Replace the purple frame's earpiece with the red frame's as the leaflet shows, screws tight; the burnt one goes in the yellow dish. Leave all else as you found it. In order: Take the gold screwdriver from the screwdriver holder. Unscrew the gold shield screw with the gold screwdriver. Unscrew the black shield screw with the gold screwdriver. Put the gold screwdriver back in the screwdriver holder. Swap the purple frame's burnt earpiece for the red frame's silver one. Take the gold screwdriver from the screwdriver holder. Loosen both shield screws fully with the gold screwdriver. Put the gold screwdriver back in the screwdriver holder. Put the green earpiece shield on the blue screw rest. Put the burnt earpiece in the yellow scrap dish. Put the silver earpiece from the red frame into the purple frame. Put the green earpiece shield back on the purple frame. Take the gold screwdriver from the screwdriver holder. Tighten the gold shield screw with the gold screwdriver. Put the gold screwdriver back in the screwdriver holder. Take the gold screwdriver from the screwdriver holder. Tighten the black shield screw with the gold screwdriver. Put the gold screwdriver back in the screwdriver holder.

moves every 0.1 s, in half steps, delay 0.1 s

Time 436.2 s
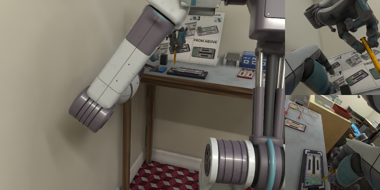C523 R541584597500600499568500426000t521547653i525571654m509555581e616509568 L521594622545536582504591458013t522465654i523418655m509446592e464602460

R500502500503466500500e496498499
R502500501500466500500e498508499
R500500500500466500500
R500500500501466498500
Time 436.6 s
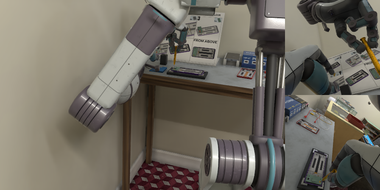C523 R541584597499600499585500447000t521547653i525571654m509555581e615508568 L521594622545536582504591458013t522465654i523418655m509446592e464602460

R501502498501468498500
R501500498500472500500
R501500498500478500500t502505498
R502500501500484500500
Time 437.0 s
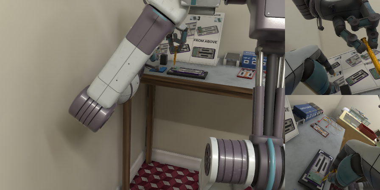C523 R541584597500600499594500467000t521547653i525571654m509555581e615506568 L521594622545536582504591458013t522465654i523418655m509446592e464602460

hold
R500500500500498500500
hold
hold
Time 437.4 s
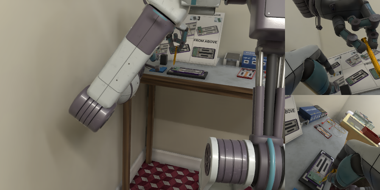C523 R542584597500600499596500473000t522547652i525571654m509555581e615505568 L521594622545536582504591458013t522465654i523418655m509446592e464602460

R500496500502498501500
R500494500500494500500
R501496498500494500500
R504498498500494500500
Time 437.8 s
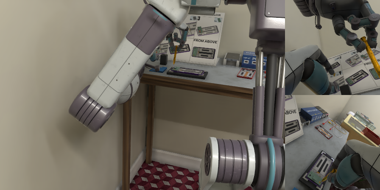C523 R542583597500600500597500475000t522547652i525571654m509555581e616504568 L521594622545536582504591458013t522465654i523418655m509446592e464602460

R506498499500494500500e510506502
R506500499500494500500
R504502498500494500500e507512500
R500500500
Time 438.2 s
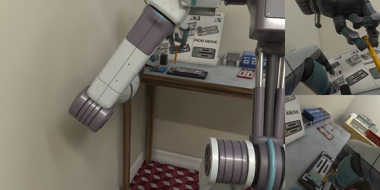C523 R543583597500600500598500479000t522547652i525571654m509555581e618505568 L521594622545536582504591458013t522465654i523418655m509446592e464602460

R500502500500498500500
R500502500500498500500
hold
hold
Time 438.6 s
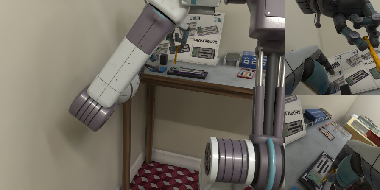C523 R543583597500600500598500481000t522547652i525571654m509555581e618506568 L521594622545536582504591458013t522465654i523418655m509446592e464602460

R502500501500498500500t501507499i501494499
R502502501500496500500t501510497i501490497m500501499
R500502500500494500500t501511497m500501498
R500502500500494500500t502511497i502489497
